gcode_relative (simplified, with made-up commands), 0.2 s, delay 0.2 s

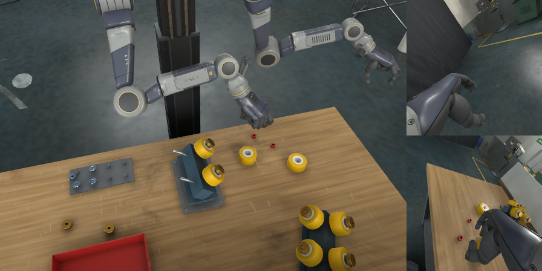R 349 165 74, 0 -1 -100, 71 70 -1, 16, tips 17 25 105, 17 68 107, 6 44 73, -10 40 66, -21 39 59. L 266 699 80, 19 16 -97, -49 -84 -23, 62, tips 15 -8 124, 24 -85 125, 6 -85 125, -10 -40 67, -21 -39 59. Base. Camera 1009 -188 870, -63 16 -76, 26 97 0

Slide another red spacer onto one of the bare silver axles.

T1 G91 G1 X-0.3 Y1.0 Z-15.5 A0.0 B0.0 C0.0 S13.9
T1 M100 (thumb) -0.2 -3.3 1.8
T1 M100 (index) -1.8 6.5 2.5
T1 M100 (middle) -0.6 -0.1 1.4
T1 M100 (ring) -1.0 0.0 1.2
T2 G91 G1 X0.0 Y0.0 Z0.0 A0.0 B0.0 C0.0 S62.0
